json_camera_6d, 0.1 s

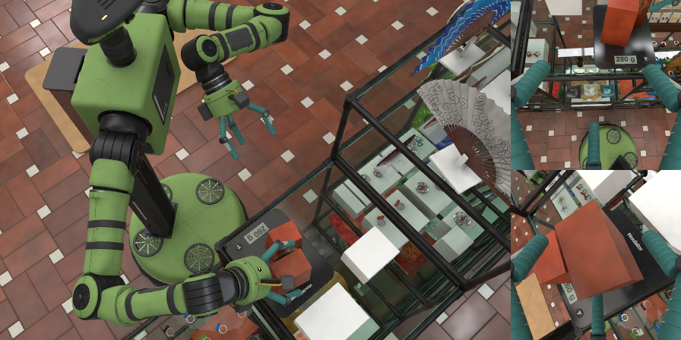R 63 204 952, 67 -4 74, 48 79 -39, 102. L -9 -54 1019, 47 84 27, -54 52 -67, 102. Camera 1077, -3 -43 -90
{"right": {"position": [0.063, 0.204, 0.952], "rotation": [0.567, -0.613, -0.550, 0.478, 0.789, -0.386], "gripper": 0.102}, "left": {"position": [-0.009, -0.054, 1.019], "rotation": [0.697, -0.171, -0.696, -0.539, 0.516, -0.666], "gripper": 0.102}}

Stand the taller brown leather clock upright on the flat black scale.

{"right": {"position": [0.034, 0.204, 0.912], "rotation": [0.566, -0.614, -0.550, 0.479, 0.788, -0.386], "gripper": 0.102}, "left": {"position": [-0.009, -0.054, 1.019], "rotation": [0.697, -0.169, -0.697, -0.540, 0.515, -0.666], "gripper": 0.102}}
